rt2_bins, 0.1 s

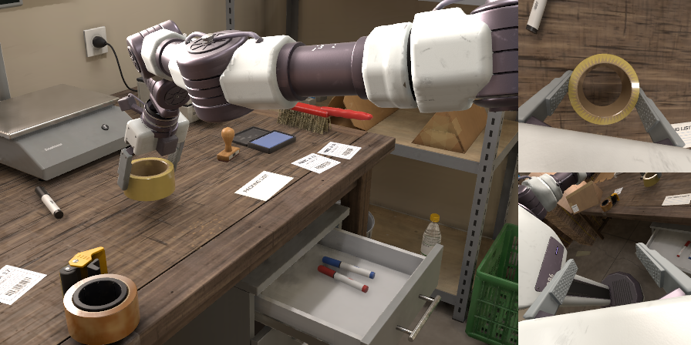R 328 -78 612, -16 86 -48, 96 3 -28, 104. L 622 598 339, 35 22 -91, 54 -84 0, 101. Camera -441 565 827, 89 -16 -42, -18 -98 0

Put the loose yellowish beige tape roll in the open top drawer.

0 128 128 128 128 128 128 0 124 111 135 128 128 121 47
